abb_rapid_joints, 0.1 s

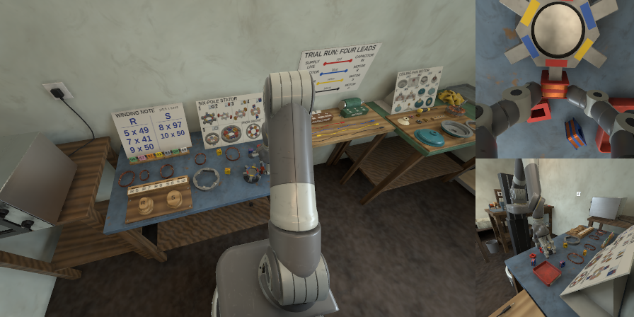R joints 6 43 -9 106 5 36 -38, 584 -123 61, 3 1 -100, 100 7 3, 23, tips 0 -25 175, 30 95 176, 0 21 176, -30 95 176. Torso joints 805. Base. Camera 16 141 870, 63 -13 -77, -20 -98 0
MoveAbsJ [6.2,42.7,-9.3,105.7,5.0,36.3,-38.4], vmax, fine, tool0;
g_MoveTo 23.4;
Set_thumb [0.0,-25.3,174.7];
Set_index [30.3,95.5,176.1];
Set_middle [0.0,21.5,176.2];
Set_ring [-30.3,95.5,176.1];
Set_torso [804.9];
Set_base [0.0,0.0,0.0];

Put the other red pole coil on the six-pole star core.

MoveAbsJ [5.4,42.5,-9.3,106.1,5.1,36.0,-37.6], vmax, fine, tool0;
g_MoveTo 8.7;
Set_thumb [0.0,-4.4,166.7];
Set_index [30.3,95.3,176.2];
Set_middle [0.0,-9.1,162.8];
Set_ring [-30.3,95.3,176.2];
